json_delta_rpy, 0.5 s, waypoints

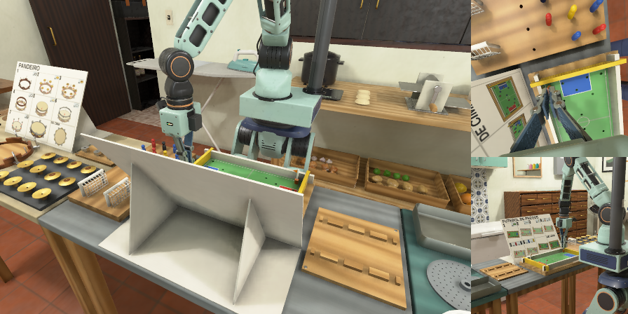R 459 -103 899, 0 1 -100, -100 1 0, 4. Base. Camera 960 274 1296, -79 -36 -50, -42 91 1

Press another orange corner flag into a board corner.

{"arm": {"position": {"x": 1.0, "y": -0.1, "z": -6.7}, "rotation": {"roll": -0.1, "pitch": 0.0, "yaw": 0.0}, "grip": 0.00}, "base": {"forward": 0.0, "left": 0.2, "turn_left": 0.0}}
